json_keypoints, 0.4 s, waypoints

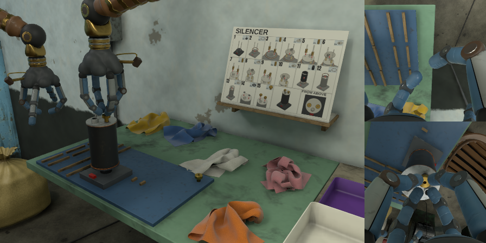R 520 -24 255, 0 0 -100, -96 28 0, 18, tips 0 -18 179, 19 0 179, 0 19 179, -19 0 178. L 514 325 170, 0 0 -100, -70 71 0, 24, tips 0 22 163, 146 0 157, 0 -22 163, -146 0 158. Base. Camera -64 -776 540, 74 58 -33, 61 -79 0
{"right": {"points": [519.8, -23.4, 375.0, 538.1, -29.1, 255.0, 502.1, -18.5, 254.9], "thumb": [0.0, -18.4, 178.6], "index": [19.3, 0.2, 179.1], "middle": [-0.1, 18.7, 178.7], "ring": [-18.9, 0.3, 178.4]}, "left": {"points": [513.3, 325.8, 290.4, 498.0, 341.0, 170.3, 529.0, 309.8, 170.4], "thumb": [0.0, 22.0, 163.3], "index": [145.9, 0.2, 157.3], "middle": [-0.1, -21.6, 163.4], "ring": [-145.7, -0.1, 157.9]}, "base": [0.0, 0.0, 0.000]}

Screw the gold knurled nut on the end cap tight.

{"right": {"points": [520.2, -23.6, 375.0, 536.6, -14.5, 254.9, 503.7, -33.1, 255.0], "thumb": [0.0, -18.7, 178.9], "index": [19.6, 1.0, 179.6], "middle": [-0.1, 18.4, 178.5], "ring": [-18.2, -0.6, 178.4]}, "left": {"points": [513.2, 325.2, 290.5, 497.9, 340.4, 170.4, 529.0, 309.1, 170.6], "thumb": [0.0, 22.1, 163.3], "index": [145.2, 0.2, 157.9], "middle": [-0.1, -21.7, 163.3], "ring": [-145.0, -0.1, 157.8]}, "base": [-0.3, 0.4, 0.001]}
